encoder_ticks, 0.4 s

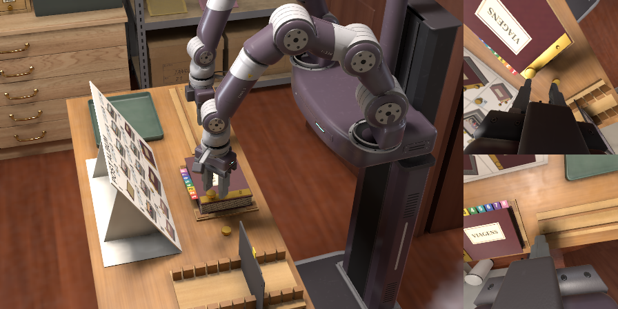R joints -4 22 27 109 0 23 7, 396 -169 976, 0 0 -100, -6 -100 0, 0. L joints -12 29 28 93 -1 30 -133, 446 108 967, 0 1 -100, -57 82 1, 38. Torso joints 787. Base. Camera 842 1343 2129, -26 -73 -63, -95 32 2
2008,2294,2353,3291,2045,2305,2128,0,1911,2376,2363,3111,2037,2391,539,38,787,0,0,2048

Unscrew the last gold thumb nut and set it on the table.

2008,2293,2353,3291,2046,2304,2127,0,1867,2396,2353,3083,2040,2410,165,38,787,0,0,2048
